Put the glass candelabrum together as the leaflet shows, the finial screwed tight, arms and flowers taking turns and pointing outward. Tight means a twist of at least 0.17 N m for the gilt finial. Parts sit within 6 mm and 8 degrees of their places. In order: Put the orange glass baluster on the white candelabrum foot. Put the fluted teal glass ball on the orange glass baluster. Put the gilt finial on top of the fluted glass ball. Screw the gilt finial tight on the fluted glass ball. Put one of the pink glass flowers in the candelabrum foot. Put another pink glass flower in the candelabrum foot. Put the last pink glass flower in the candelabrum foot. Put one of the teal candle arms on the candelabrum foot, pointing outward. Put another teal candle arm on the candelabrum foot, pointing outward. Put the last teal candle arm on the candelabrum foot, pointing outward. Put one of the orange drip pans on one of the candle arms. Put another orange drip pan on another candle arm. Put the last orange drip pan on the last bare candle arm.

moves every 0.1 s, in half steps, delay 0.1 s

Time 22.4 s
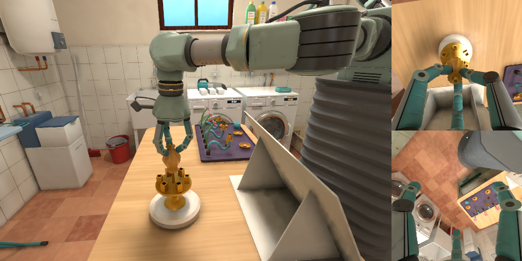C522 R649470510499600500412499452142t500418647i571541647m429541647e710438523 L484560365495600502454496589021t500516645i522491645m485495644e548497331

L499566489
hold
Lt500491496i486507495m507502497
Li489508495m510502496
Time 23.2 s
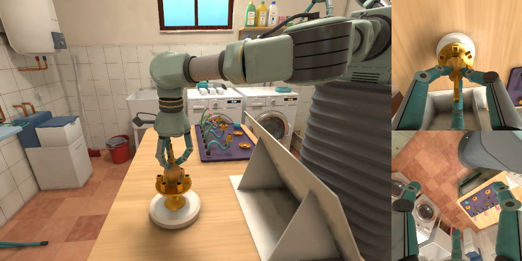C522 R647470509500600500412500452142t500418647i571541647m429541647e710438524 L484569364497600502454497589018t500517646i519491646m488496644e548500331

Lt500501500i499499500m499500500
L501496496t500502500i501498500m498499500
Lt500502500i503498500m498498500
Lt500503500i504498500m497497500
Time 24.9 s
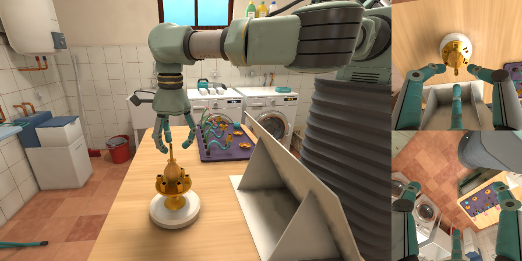C522 R647470509500600500412500452142t500418647i571541647m429541647e710438524 L485553365497600502454497589048t500532646i528484647m472484646e549495330

L555456602496500499500e476488522
L564476617496498499500t500502500m499499500e470498532
L566496624497500497500i501499500
L564510625498500496500i501499500m499500500
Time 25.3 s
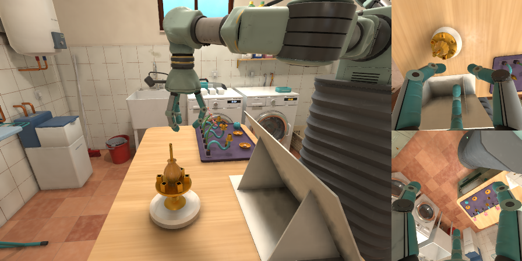C522 R647470509500600500412500452142t500418647i571541647m429541647e710438524 L493545380497600499453500589050t500533646i528484647m472483646e546493333

L561520625500500494500
L561526625t500501500i501499500m499500500
L561530625501500496500
L563532624501500496500t500501500m499499500
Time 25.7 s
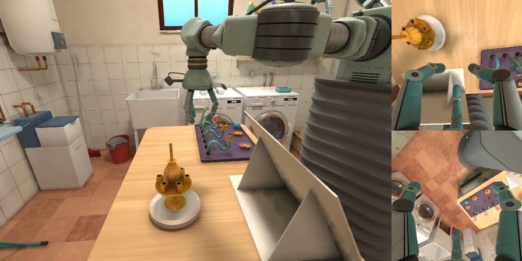C522 R647470509500600500412500452142t500418647i571541647m429541647e710438524 L503548401499600497453502588052t500534646i529483647m471483646e538493341

L563530624501500496500i501500500
L563530624501500496500t500501500m499499500
L560532624501500496500
L560532624504500495500t500501500i501499500m499500500
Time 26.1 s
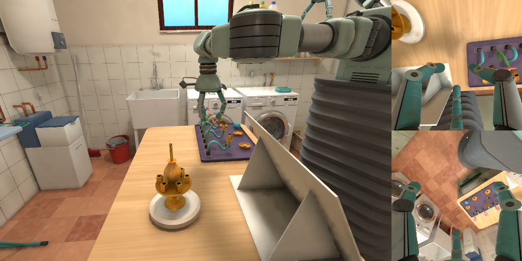C522 R647470509500600500412500452142t500418647i571541647m429541647e710438524 L513554422502600497453503588054t500535646i530483647m470482646e530493355

Re497500500 L560534624m499500500e459496620
L560534624501500496500t500501500i501499500
L560532624501500496500m499499500
L558534623501500496500t500501500i501500500
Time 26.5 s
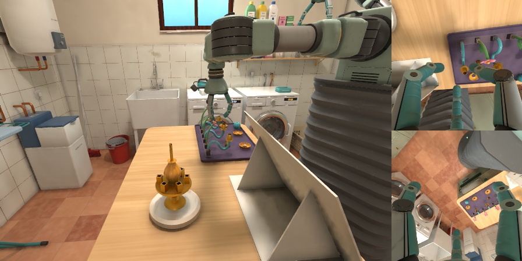C522 R647470509500600500412500452142t500418647i571541647m429541647e710438523 L523560443504600498453504588056t500536646i531482647m469482646e522492374

L558536623501500496500
L558536623503500497500t500501500m499499500
L560536624503500497500i501499500
L559538626503500497500
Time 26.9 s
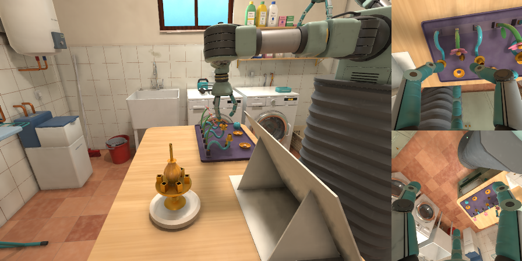C522 R647470509500600500412500452142t500418647i571541647m429541647e710438523 L532567464507600498454505588058t500537646i532482647m468481646e519495397

L558538623501500496500
L558538623501500496500
L558538623503500497500
L558538623503500497500
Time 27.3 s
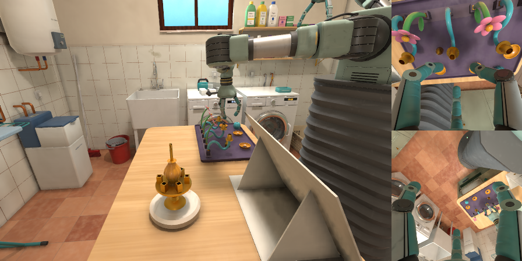C522 R647470509500600500412500452142t500418647i571541647m429541647e710438523 L541574486509600498454506588059t500537646i533481647m468481646e522500419

L558540623503500497500
L557538622503500497500
L555538615503500497500
L551538604503502497500
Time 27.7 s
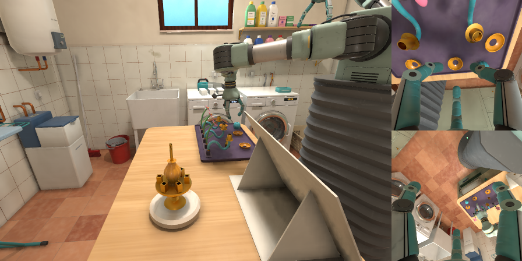C522 R647470509500600500412500452142t500418647i571541647m429541647e710438523 L551581507512599498454507588059t500537646i533481647m468481646e531506440

L542534583
L534532563
L525524542503500500500
L518520525
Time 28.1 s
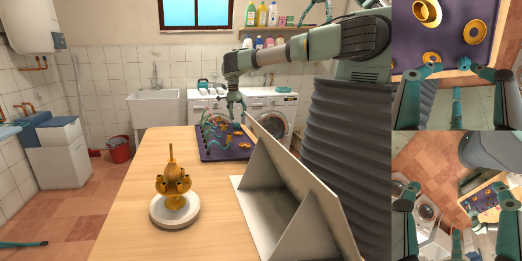C522 R647470510500600500412500452142t500418647i571541647m429541647e710438523 L558587522513599499455507589059t500537646i533481647m468481646e542511455

L510516513
L506512505
hold
hold
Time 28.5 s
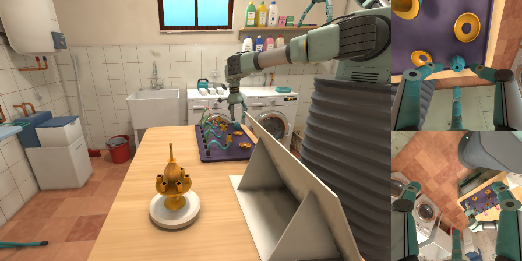C522 R647470509500600500412500452142t500418647i571541647m429541647e710438523 L560591526513599500455507589059t500537646i533481647m468481646e546513458

L501498498
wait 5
L500498494
hold
hold
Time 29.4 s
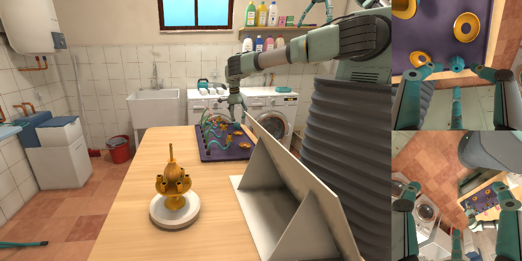C522 R647470509500600500412500452142t500418647i571541647m429541647e710438523 L560591526513599500455506589059t500537646i533481647m468481646e546514458

hold
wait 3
L503510497498500499500
L504526498t500499500i498501500m501501500
L507546498i500501500m500501500
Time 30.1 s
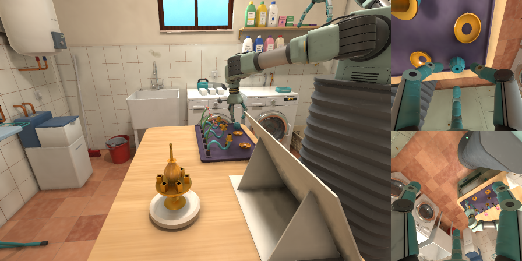C522 R647470509500600500412500452142t500418647i571541647m429541647e710438523 L560593526514599499455507589059t500537646i533481647m468481646e546514458

L508556496t500500501i499501500
L508552496500498500500t500496499i495503498m505503499
L508542496t500497500i497502500m503501500
L505524497t500489500i491505500m509505500
